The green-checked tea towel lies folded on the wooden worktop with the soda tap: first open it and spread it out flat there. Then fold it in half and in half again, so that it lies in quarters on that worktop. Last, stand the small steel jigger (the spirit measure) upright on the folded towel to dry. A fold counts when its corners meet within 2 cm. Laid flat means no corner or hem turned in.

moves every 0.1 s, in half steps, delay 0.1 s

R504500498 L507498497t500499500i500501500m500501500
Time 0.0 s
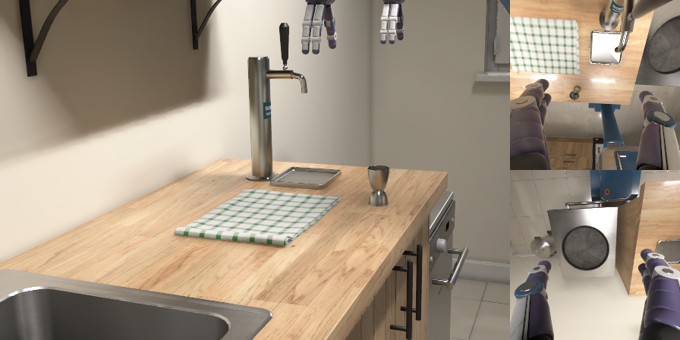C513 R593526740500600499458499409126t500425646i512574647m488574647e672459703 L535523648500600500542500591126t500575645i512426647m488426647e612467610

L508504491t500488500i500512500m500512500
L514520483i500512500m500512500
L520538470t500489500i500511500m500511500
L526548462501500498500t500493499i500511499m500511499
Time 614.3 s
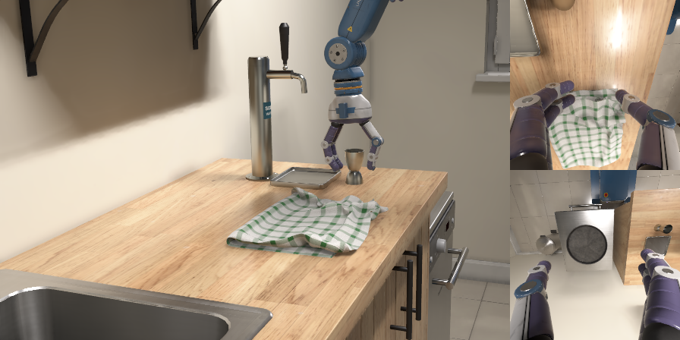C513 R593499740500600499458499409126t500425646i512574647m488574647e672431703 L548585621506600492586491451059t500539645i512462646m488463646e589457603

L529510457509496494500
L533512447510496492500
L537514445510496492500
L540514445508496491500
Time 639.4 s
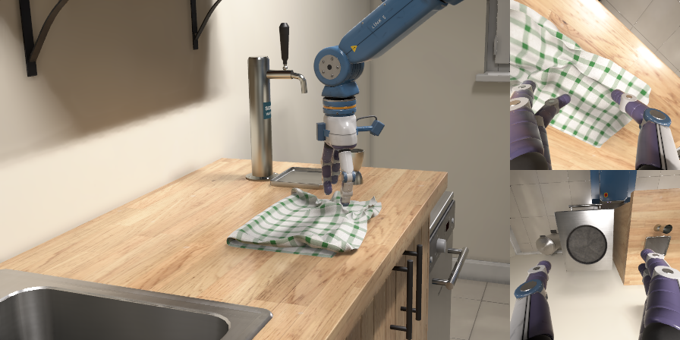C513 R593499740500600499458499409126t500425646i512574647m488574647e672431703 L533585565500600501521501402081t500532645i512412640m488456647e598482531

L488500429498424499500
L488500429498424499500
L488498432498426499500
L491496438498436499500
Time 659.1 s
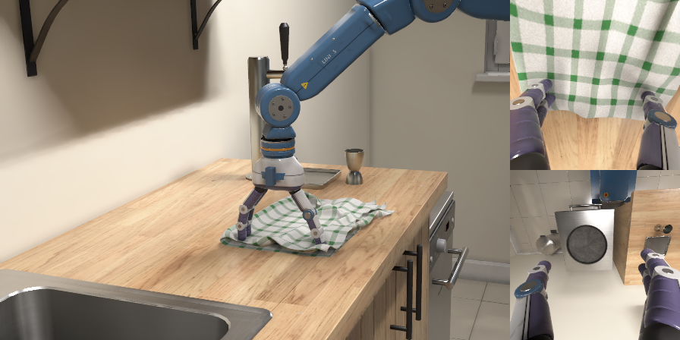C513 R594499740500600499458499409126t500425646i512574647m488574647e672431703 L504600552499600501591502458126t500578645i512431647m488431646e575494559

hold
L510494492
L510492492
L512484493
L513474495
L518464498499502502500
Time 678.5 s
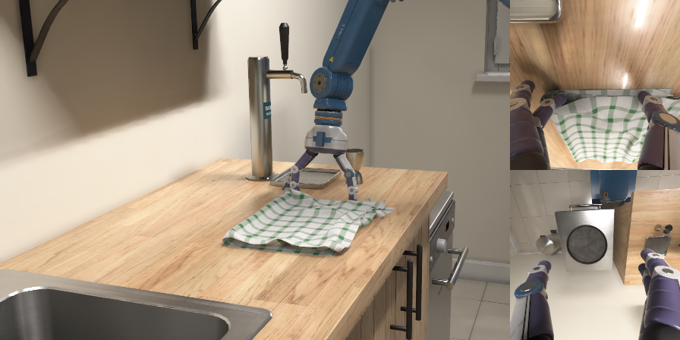C513 R594499740500600499458499409126t500425646i512574647m488574647e672431703 L530600620487597481588502452125t500572645i512411639m488449646e581473610

hold
Lm500510500
Lm500515501
Lm500512502
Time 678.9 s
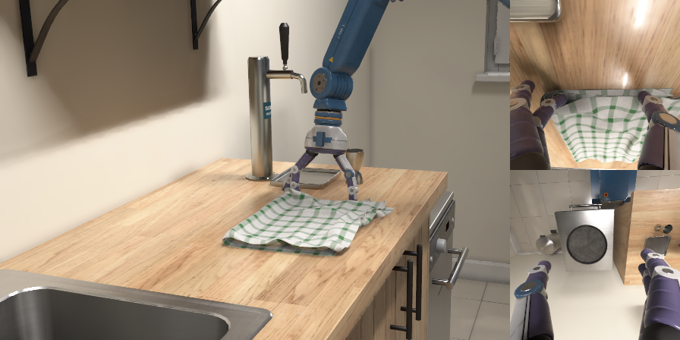C513 R594499740500600499458499409126t500425646i512574647m488574647e672431703 L530600620487597481588502452123t500572645i512411639m488453646e581473611

Lm500510502
Lm500510501
L503502495501500503500m500512500
Lm500512500
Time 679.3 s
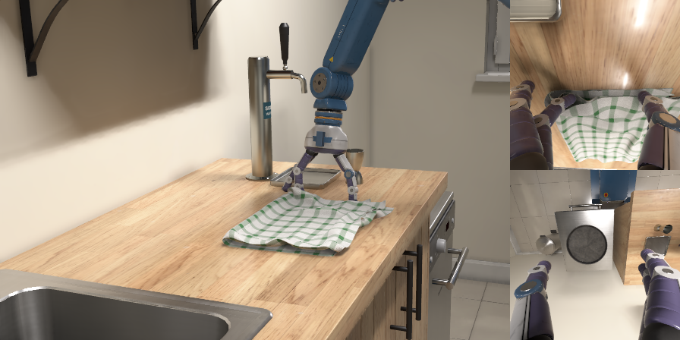C513 R594499740500600499458499409126t500425646i512574647m488574647e672431703 L530600620487597482588503452118t500572645i512411639m488465648e581473611

Lm500512500
Lm500512500
Lm500512499
Lm500512498
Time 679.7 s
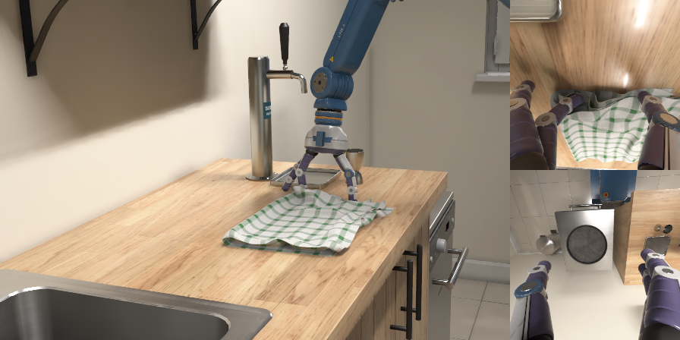C513 R594499740500600499458499409126t500425646i512574647m488574647e672431703 L530600620487597482588503452111t500573645i512411639m488477648e581473611

Lm500510498
hold
hold
hold
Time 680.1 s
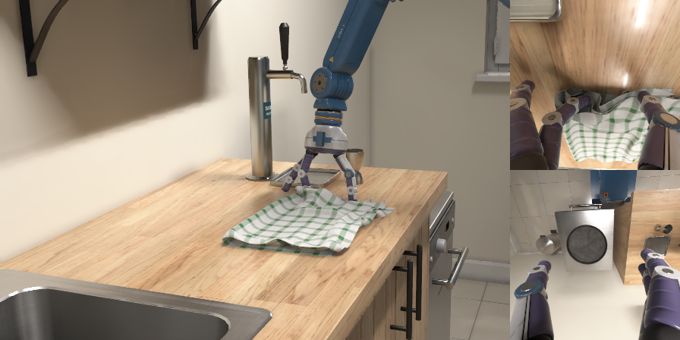C513 R593499740500600499458499409126t500425646i512574647m488574647e672431703 L530600620487597481588503452106t500572645i512411639m488488647e581473611

hold
L503504495500500500500t500499501
L504506498499500497500t500500501
hold
hold
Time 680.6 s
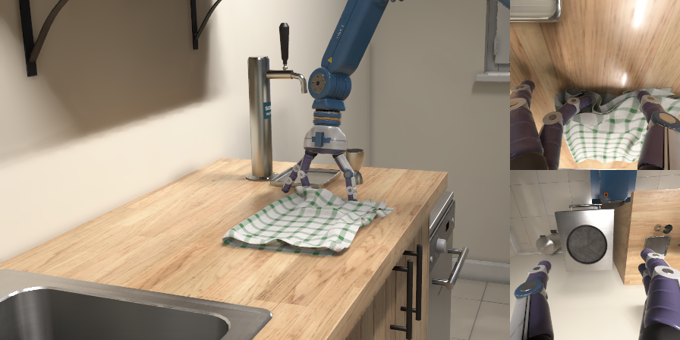C513 R594499740500600499458499409126t500425646i512574647m488574647e672431703 L530600620489598481588501452106t500573645i512411639m488489646e581474611

Lt500499500
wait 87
Lm500498501
Lm500491500
Lm500486503
Lm500486503
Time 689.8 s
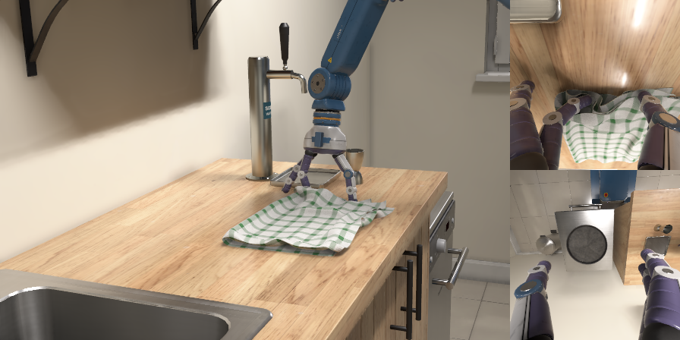C513 R594499740500600499458499409126t500425646i512574647m488574647e672431703 L530600620489598481588501452106t500573645i512411639m488488646e581474611

L503504495m500485503
Lm500485502
Lm500485502
Lm500485502
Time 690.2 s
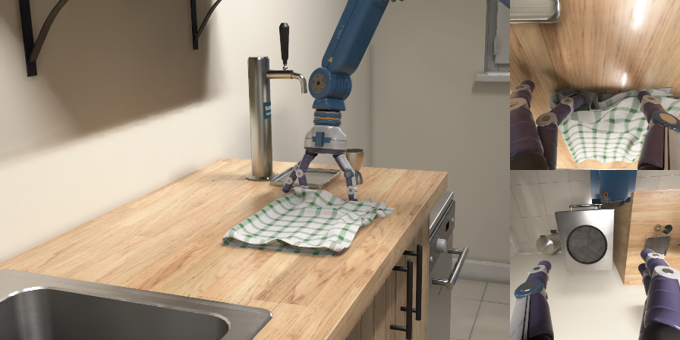C513 R594499740500600499458499409126t500425646i512574647m488574647e672431703 L530600620489598481588501452111t500572645i512411639m488478647e581474611

Lm500485501
Lm500485501
Lt500498501m500485501
Lm500485500
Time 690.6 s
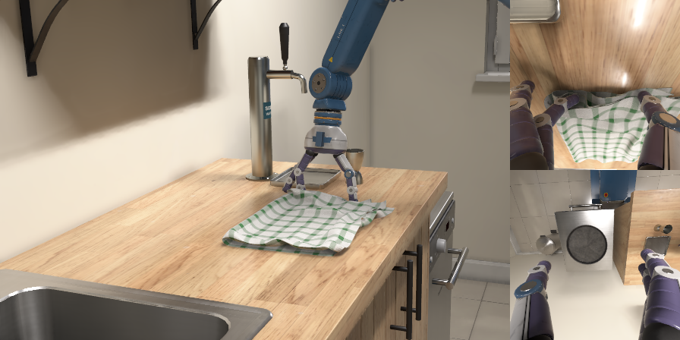C513 R594499740500600499458499409126t500425646i512574647m488574647e672431703 L530600620488598481588501452116t500572645i512411639m488467647e581473611

Lm500486500
Lm500487499
hold
hold
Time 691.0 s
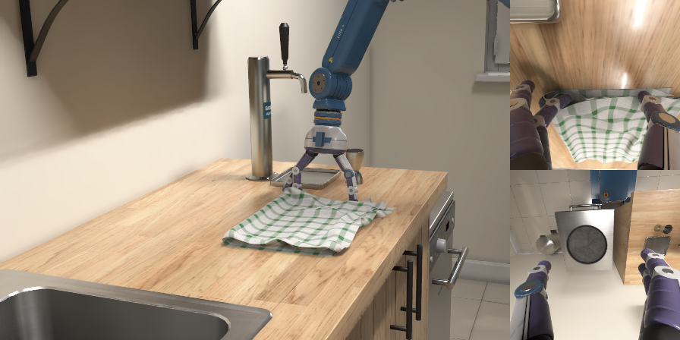C513 R594499740500600499458499409126t500425646i512574647m488574647e672431703 L530600620489598481588501452122t500572645i512411639m488456647e581474611

hold
hold
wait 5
Lm500490500
Lm500495501
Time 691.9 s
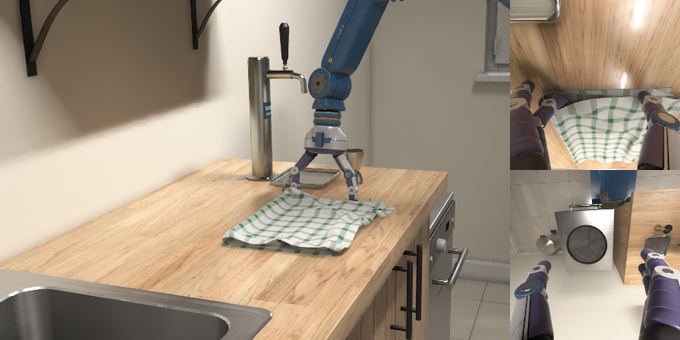C513 R594499740500600499458499409126t500425646i512574647m488574647e672431703 L530600620489598481588501452125t500573645i512411639m488452646e580474611

hold
Lm500496501
Lm500495501
hold
Lm500494501
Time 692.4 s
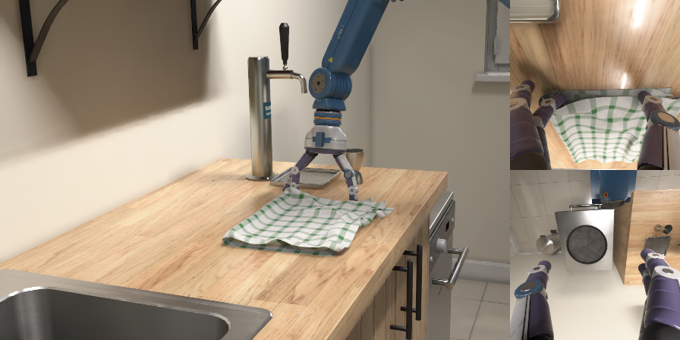C513 R594499740500600499458499409126t500425646i512574647m488574647e672431703 L530600620489598481588501452126t500572645i512411639m488448648e581474611

Lm500493500
hold
Lm500492500
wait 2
Lt500499500m500491499
L501506496499500502500
Lm500491499
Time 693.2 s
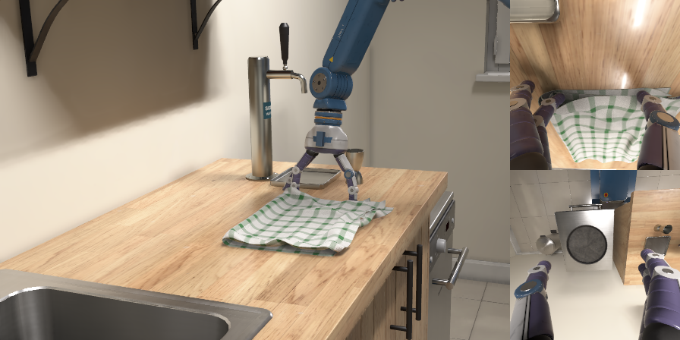C513 R594499740500600499458499409126t500425646i512574647m488574647e672431703 L531600620488597481588501452125t500571646i512411639m488446649e581473611

hold
L501504496m500493499
hold
Lm500493499
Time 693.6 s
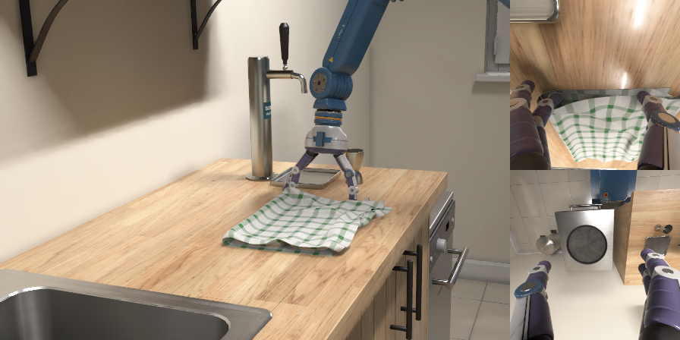C513 R594499740500600499458499409126t500425646i512574647m488574647e672431703 L530600620488597481588501452126t500571645i512411639m488440649e581473611

Lm500494500
Lm500495500
Lm500494500
Lm500492499
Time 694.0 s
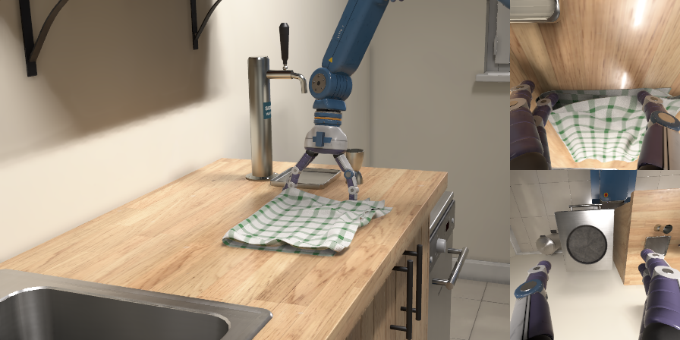C513 R594499740500600499458499409126t500425646i512574647m488574647e672431703 L530600620488597480588501452126t500571645i512411639m488436649e581473611

Lm500492498
Lm500491497
Lm500494498
hold
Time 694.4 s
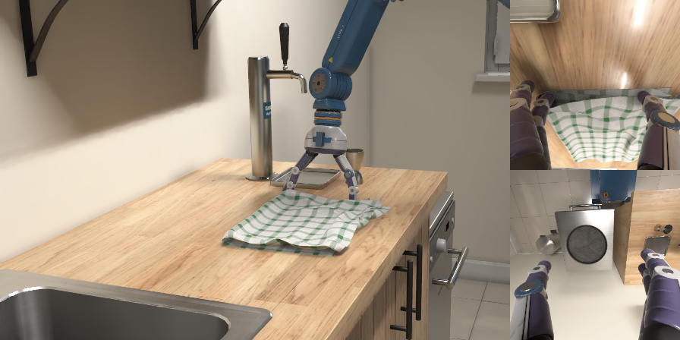C513 R594499740500600499458499409126t500425646i512574647m488574647e672431703 L530600620488597480588501452126t500572645i512411639m488429648e581474611

hold
hold
L503498492503500509500
L504492493507502514500
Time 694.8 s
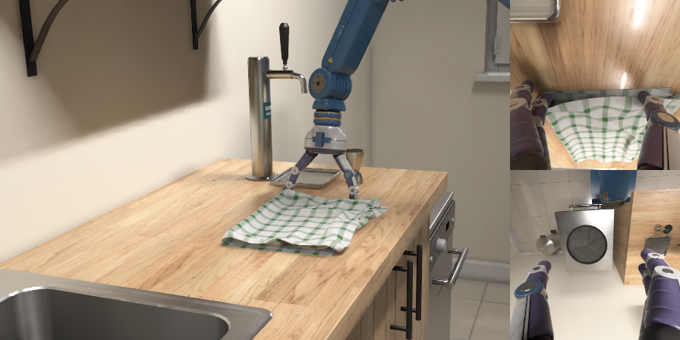C513 R594499740500600499458499409126t500425646i512574647m488574647e672431703 L530600620488597480588501453126t500572645i512411639m488427647e581474611

L506494494507502512500
hold
hold
hold
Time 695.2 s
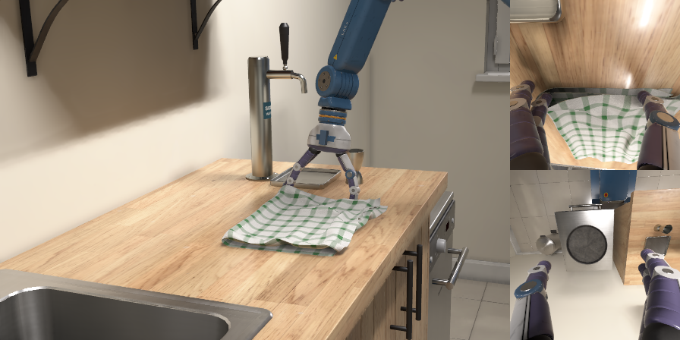C513 R594499740500600499458499409126t500425646i512574647m488574647e672431703 L531599619483597483587507452126t500572645i512411639m488427647e581471610

Lm500500499
Lm500507502
Lm500518505
Lm500518505
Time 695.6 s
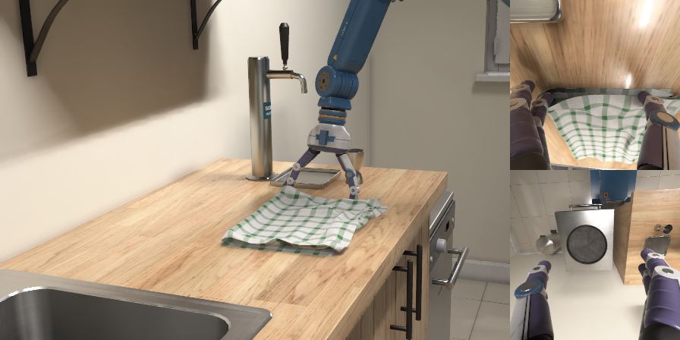C513 R593499740500600499458499409126t500425646i512574647m488574647e672431703 L530599620483597483587507452126t500572645i512411639m488430648e581471610

Lm500518504
Lm500518502
Lm500518501
Lm500518500
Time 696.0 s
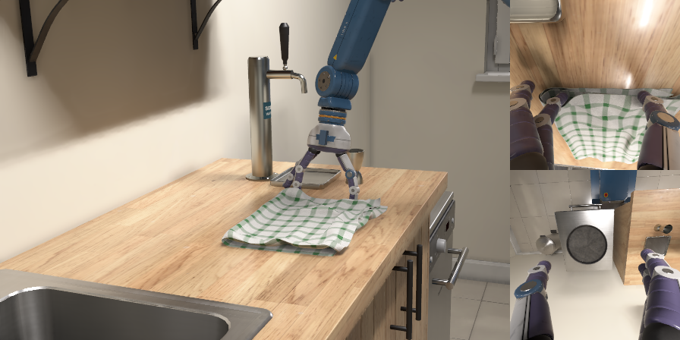C513 R593499740500600499458499409126t500425646i512574647m488574647e672431703 L530599620483597483587507452123t500572645i512411639m488453653e581471610

Lm500518499
Lm500517498
Lm500517497
Lm500515497
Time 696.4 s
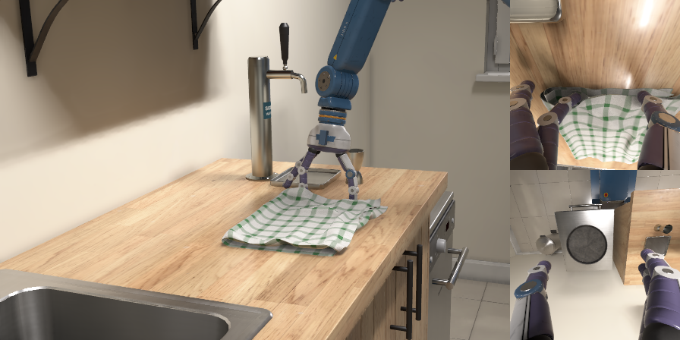C513 R593499740500600499458499409126t500425646i512574647m488574647e672431703 L530599620483597483587507452112t500572645i512411639m488474651e581471610

Lm500511496
Lm500508497
hold
hold
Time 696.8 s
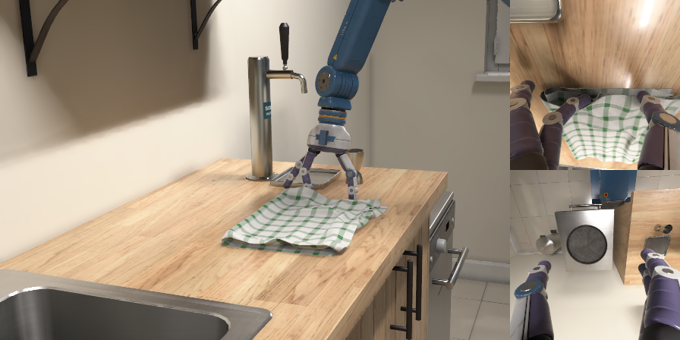C513 R593499740500600499458499409126t500425646i512574647m488574647e672431703 L530599620483597483587507452105t500571645i512411639m488487647e581471610

hold
hold
Lt500501500
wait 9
Lm500496499
Lm500492499
Lm500491500
hold
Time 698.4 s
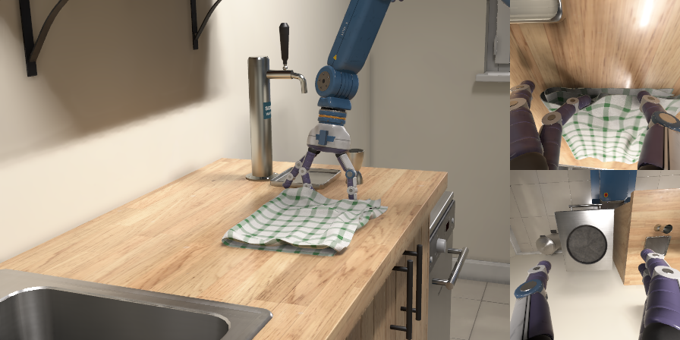C513 R593499740500600499458499409126t500425646i512574647m488574647e672431703 L530599620483597484587507452107t500572645i512411639m488486646e581471610

hold
hold
Lt500499500
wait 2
L500506493498496496500
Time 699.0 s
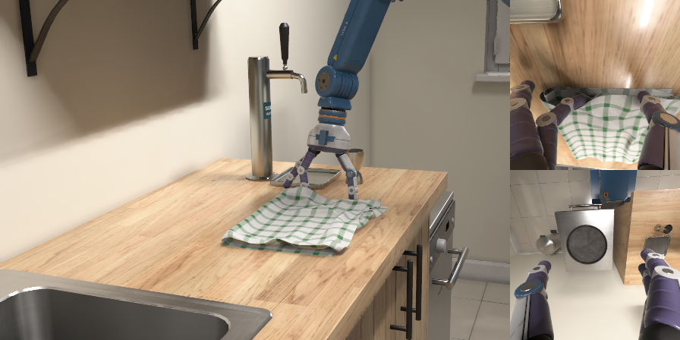C513 R593499740500600499458499409126t500425646i512574647m488574647e672431703 L530599620483597484587507452110t500572645i512411639m488479647e581471610

L497510493496494492500
L501510496497496493500
hold
hold
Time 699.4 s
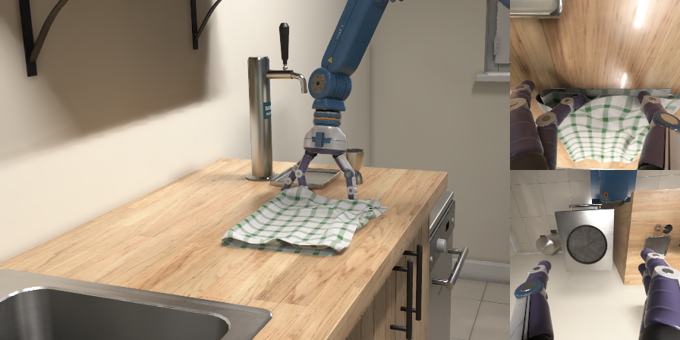C513 R593499740500600499458499409126t500425646i512574647m488574647e672431703 L530600619489597481589501454110t500572645i512411639m488479647e580473610

hold
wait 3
Lm500489500
Lm500486502
Lm500485502
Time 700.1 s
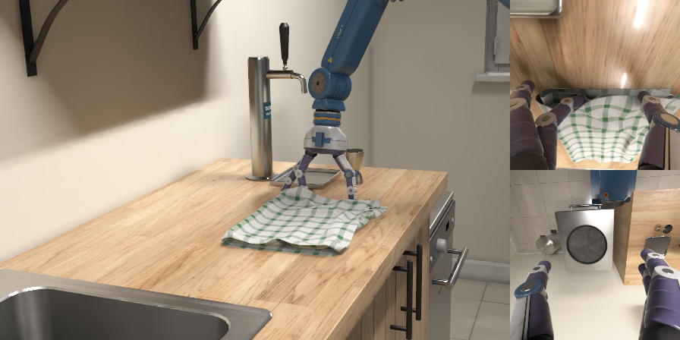C513 R594499740500600499458499409126t500425646i512574647m488574647e672431703 L530600619488597481589502454110t500572645i512411639m488478646e580473611

Lm500485501
Lm500486501
Lm500486500
Lt500499501m500486500
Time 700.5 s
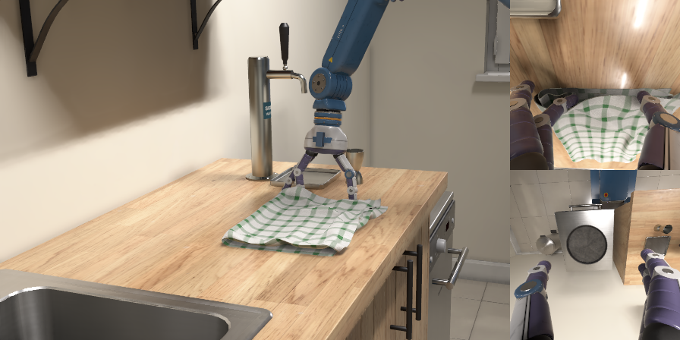C513 R594499740500600499458499409126t500425646i512574647m488574647e672431703 L530600619488597481589502454116t500571645i512411639m488466647e580473610

hold
hold
hold
hold
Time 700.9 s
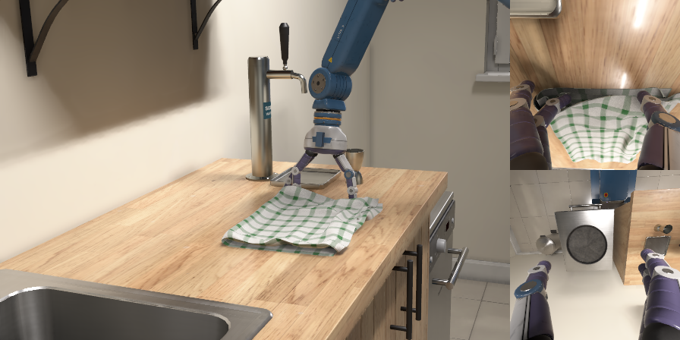C513 R594499740500600499458499409126t500425646i512574647m488574647e672431703 L530600619489597481589501454121t500572645i512411639m488457647e580473610

hold
L502502497
L502498497
L502496497501498506500
L503494495503498507500
L506492494503498507500
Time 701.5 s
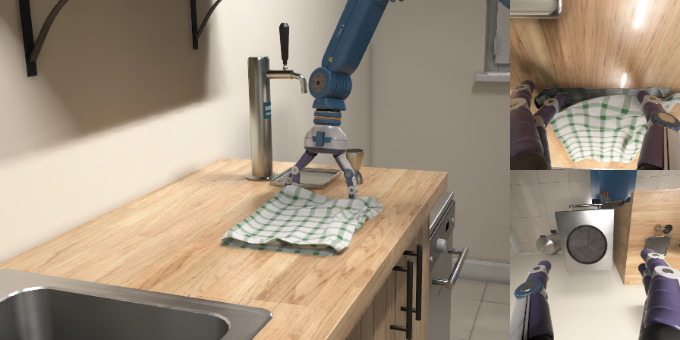C513 R593499740500600499458499409126t500425646i512574647m488574647e672431703 L530600619488597481589502454123t500572645i512411639m488453647e581473610

L509492494501496506500
L510494492501496503500t500499500
L512496493501496503500
L514498493499496502500
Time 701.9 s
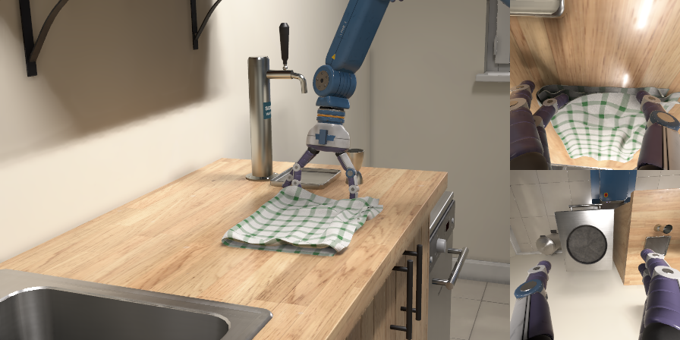C513 R593499740500600499458499409126t500425646i512574647m488574647e672431703 L531599619486597482590505456122t500570646i512411639m488453647e581471610

L517498490499496502500
L518498488
L517498490
L517498490500500500500
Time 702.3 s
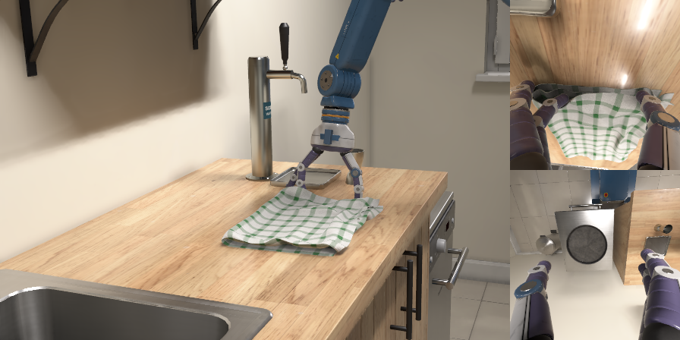C513 R593499740500600499458499409126t500425646i512574647m488574647e672431703 L533599618486597482591506459121t500570646i512411639m488453647e582470609

L518500488
L516500487
L515500488
L517498490
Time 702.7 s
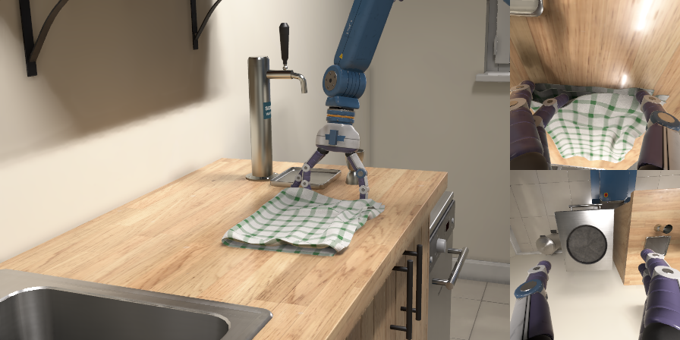C513 R593499740500600499458499409126t500425646i512574647m488574647e672431703 L536599617486597482591506458121t500570646i512411639m488453647e582469609

L514498490
hold
hold
hold
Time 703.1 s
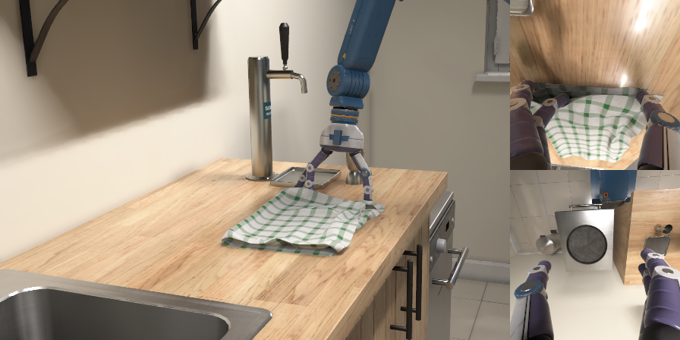C513 R593499740500600499458499409126t500425646i512574647m488574647e672431703 L538599616486597482591506458121t500570646i512411639m488453647e583468608

hold
hold
L505498496
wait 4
L503504495498500499500
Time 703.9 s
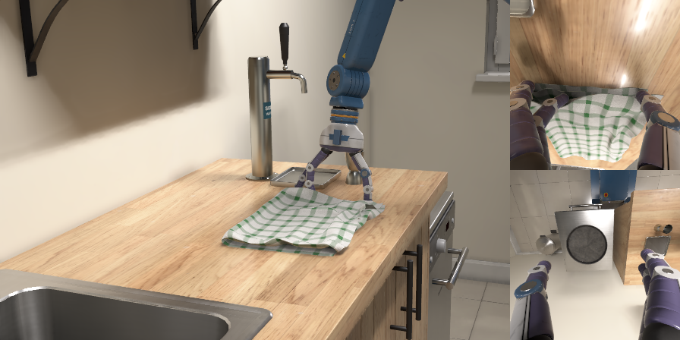C513 R593499740500600499458499409126t500425646i512574647m488574647e672431703 L538599616486597482591506458121t500570646i512411639m488453647e583468608

L505508496497500498500
L505510496498500496500
L503508495498500496500
L503506495
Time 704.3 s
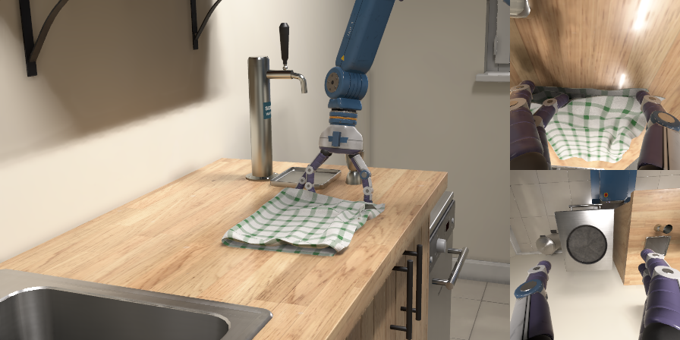C513 R593499740500600499458499409126t500425646i512574647m488574647e672431703 L538600617488597481591503458122t500570645i512411639m488453647e582470609

hold
hold
hold
Lm500490499
Lm500492500
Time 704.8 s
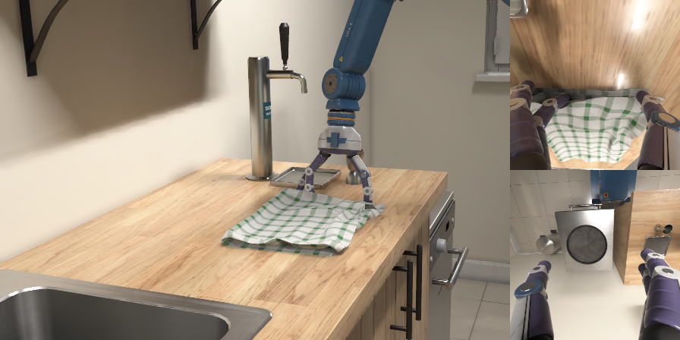C513 R594499740500600499458499409126t500425646i512574647m488574647e672431703 L538600617490597480591501458122t500570645i512411639m488452647e582470610

hold
Lm500495501
Lm500495501
Lm500494500
Lm500493500
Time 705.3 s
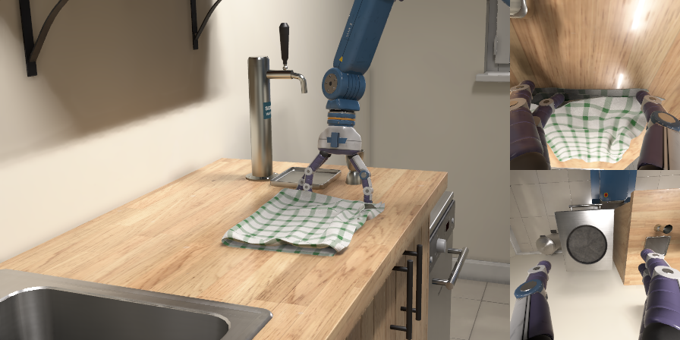C513 R594499740500600499458499409126t500425646i512574647m488574647e672431703 L538600617490597480591501458125t500570645i512411639m488445648e582470610

Lm500493500
Lm500493500
Lm500493500
Lm500493499
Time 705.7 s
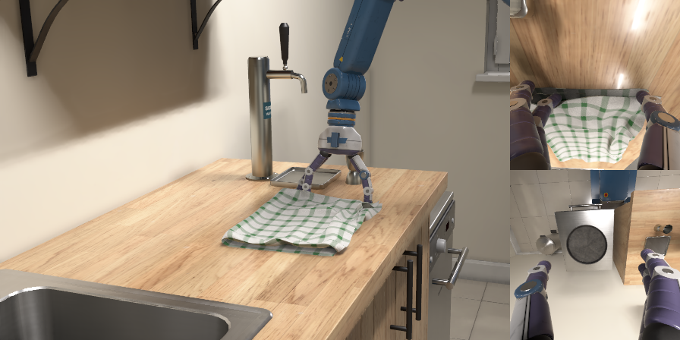C513 R594499740500600499458499409126t500425646i512574647m488574647e672431703 L538600617489597480591501458126t500570645i512411639m488440648e582470610

Lm500493499
Lm500493499
Lm500493499
Lm500494499
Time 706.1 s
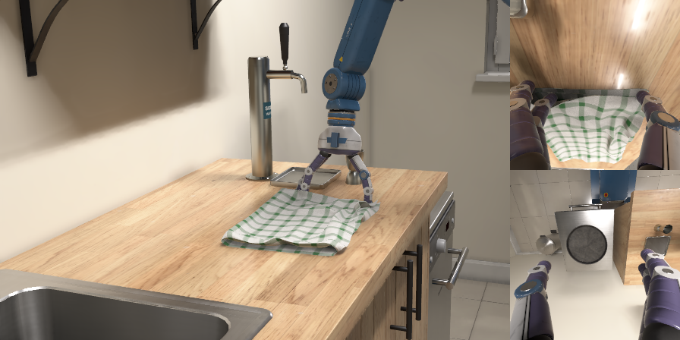C513 R593499740500600499458499409126t500425646i512574647m488574647e672431703 L538600617490597480591501458126t500571645i512411639m488433648e582470610

hold
hold
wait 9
L503498495
L505494496
